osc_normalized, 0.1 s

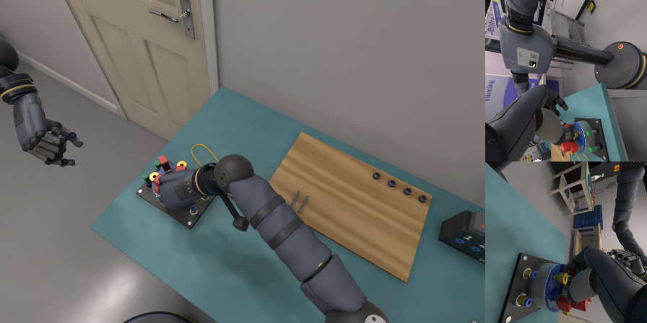R 521 -57 94, 44 37 -82, -66 75 -1, 10, tips 15 30 124, 16 64 125, 7 45 63, -10 43 56, -22 41 51. L 523 175 183, 12 -56 -82, 98 20 0, 19, tips 15 -23 124, 15 -71 125, 7 -43 74, -10 -40 66, -21 -39 60. Camera 283 -260 703, 51 10 -86, 23 -97 2

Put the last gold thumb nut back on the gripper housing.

[0.000, 0.000, 0.000, 0.000, 0.000, 0.000, 0.81, -0.006, -0.093, 0.024, -0.013, 0.086, 0.024, 0.000, 0.000, 0.000, 0.000, 0.000, 0.000, 0.000, 0.000, 0.000, 0.000, 0.000, 0.000, 0.000, 0.000, 0.000, 0.60, 0.000, 0.000, 0.000, 0.000, 0.000, 0.000, 0.000, 0.000, 0.000, 0.000, 0.000, 0.000, 0.000, 0.000, 0.000]
